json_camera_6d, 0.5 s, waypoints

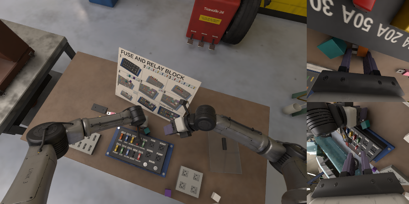R 68 124 635, -70 38 61, 69 13 71, 19. L -75 124 818, 1 36 93, -99 -13 6, 33. Base. Head -11 69. Camera 1660, 0 -36 -93
{"right": {"position": [0.068, 0.124, 0.635], "rotation": [-0.191, -0.913, 0.360, 0.691, 0.135, 0.710], "gripper": 0.019}, "left": {"position": [-0.075, 0.124, 0.818], "rotation": [-0.140, 0.923, -0.358, -0.990, -0.127, 0.058], "gripper": 0.033}, "base": [0.000, 0.000, 0.000], "head": [-0.197, 1.199]}

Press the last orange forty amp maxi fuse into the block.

{"right": {"position": [0.048, 0.126, 0.636], "rotation": [-0.191, -0.913, 0.360, 0.691, 0.135, 0.710], "gripper": 0.019}, "left": {"position": [-0.085, 0.111, 0.757], "rotation": [0.097, 0.926, -0.364, -0.994, 0.111, 0.017], "gripper": 0.001}, "base": [0.000, 0.000, 0.000], "head": [-0.198, 1.199]}
